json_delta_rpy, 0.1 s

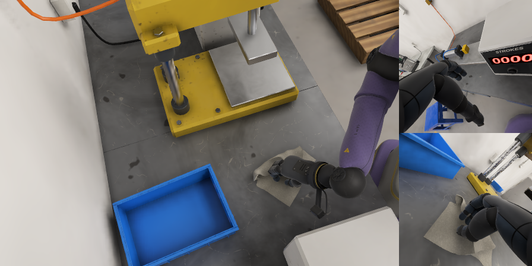R 306 -439 24, -3 -15 -99, -17 -97 15, 12, tips 17 26 106, 26 54 106, 7 54 106. L 353 -41 226, -8 0 -100, -100 0 8, 83, tips 17 11 104, 26 -92 107, 7 -92 107. Camera 618 -421 868, -35 -30 -89, -48 87 -11

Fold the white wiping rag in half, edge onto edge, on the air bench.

{"right": {"position": {"x": -0.8, "y": -1.7, "z": -0.9}, "rotation": {"roll": 0.7, "pitch": -0.3, "yaw": -1.7}, "grip": 0.27}, "left": {"position": {"x": -0.4, "y": 0.3, "z": 0.2}}}
